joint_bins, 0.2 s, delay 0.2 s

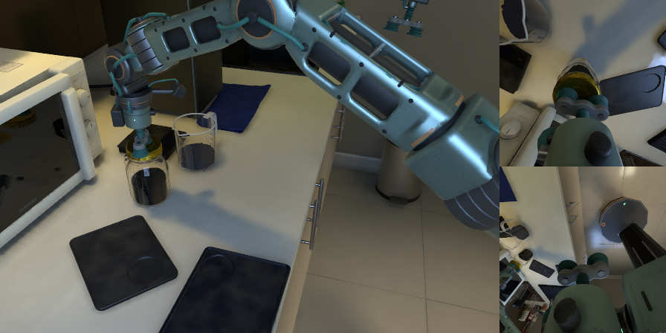R joints 145 9 64 93 48 -56 45, 460 22 342, -4 25 -97, -58 -79 -18, 40. L joints 126 24 -14 63 4 -59 31, 617 540 135, 0 0 -100, -89 46 0, 0. Torso joints 705. Camera -164 722 627, 72 -40 -57, -48 -87 0

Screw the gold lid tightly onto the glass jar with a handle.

128 128 128 128 128 128 128 255 127 128 125 126 121 127 115 0 128
